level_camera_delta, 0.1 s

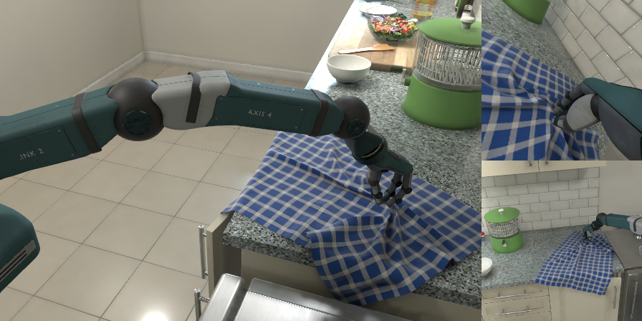R 300 565 723, 1 100 0, 98 -1 18, 3, tips 15 38 124, 21 55 125, 4 55 125. Camera 1523, 0 55 84, 100 -1 0

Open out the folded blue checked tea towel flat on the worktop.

R481486469500504500501t500500501i500500500m500500500
